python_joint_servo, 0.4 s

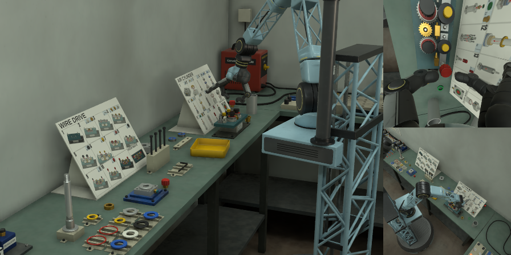R joints 51 24 24 116 -1 32 -44, 614 -278 134, 23 5 -97, 94 25 24, 33, tips 0 -30 158, 30 124 157, 0 27 160, -30 124 157. Torso joints 480. Base. Camera -812 2098 809, 55 -78 -28, -82 -57 -1
arm.servo_j([0.885, 0.417, 0.420, 2.020, -0.013, 0.554, -0.766])
arm.gripper.move(0.033)
arm.move_thumb(0.000, -0.030, 0.158)
arm.move_index(0.030, 0.124, 0.157)
arm.move_middle(0.000, 0.027, 0.160)
arm.move_ring(-0.030, 0.124, 0.157)
torso.move(0.480)
base.move(0.000, 0.000, 0.000)

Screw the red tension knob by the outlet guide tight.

arm.servo_j([1.059, 0.529, 0.626, 1.910, -0.096, 0.757, -1.376])
arm.gripper.move(0.034)
arm.move_thumb(0.000, -0.029, 0.158)
arm.move_index(0.030, 0.125, 0.157)
arm.move_ring(-0.030, 0.125, 0.157)
